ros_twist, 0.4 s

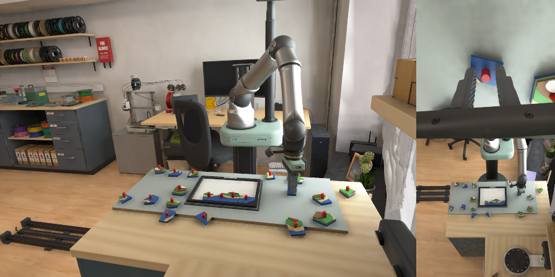R 507 242 37, 0 0 -100, -97 -25 0, 24. Base. Camera 1441 170 544, -92 -24 -31, -23 97 -6

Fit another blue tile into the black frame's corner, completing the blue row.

twist: {linear: {x: 0.000, y: 0.001, z: 0.001}, angular: {x: 0.00, y: 0.00, z: 0.00}}
gripper: {position: 0.000}
cmd_vel: {linear: {x: 0.000, y: 0.000}, angular: {z: 0.000}}
